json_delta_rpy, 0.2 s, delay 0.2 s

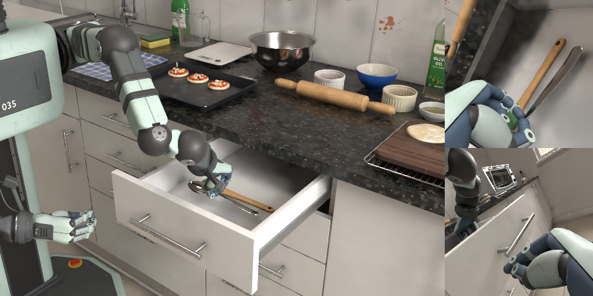R 395 -48 780, 0 98 -21, 100 0 0, 0, tips 11 42 101, 17 37 103, 3 42 105, -10 42 102. L 532 204 761, -17 5 -98, 0 -100 -5, 0, tips 15 -31 90, 16 -44 91, 5 -37 54, -8 -36 48. Camera 1155 -564 1391, -55 70 -46, 78 62 0

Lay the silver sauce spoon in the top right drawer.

{"left": {"position": {"x": 0.4, "y": -0.3, "z": -3.7}}}
